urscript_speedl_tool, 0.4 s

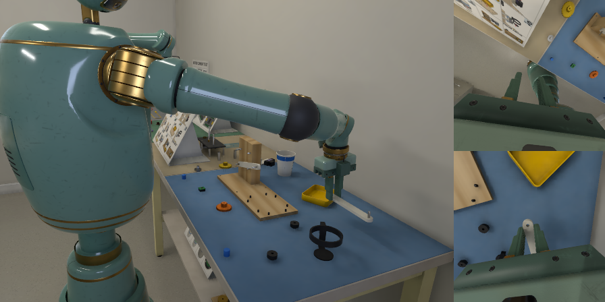R 320 399 860, 8 100 3, 93 -9 36, 19. L -238 187 1267, 0 100 0, 64 0 -77, 32. Base. Camera 486, 1 30 95, 100 -2 0

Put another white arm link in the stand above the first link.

speedl(in_tool([0.123, -0.044, -0.158, -1.26, -0.05, -0.25]), a=5) # right
rq_move(231) # right
speedl(in_tool([0.000, 0.000, 0.000, 0.00, 0.00, 0.00]), a=5) # left
rq_move(180) # left
set_base([0.000, 0.000, 0.000])
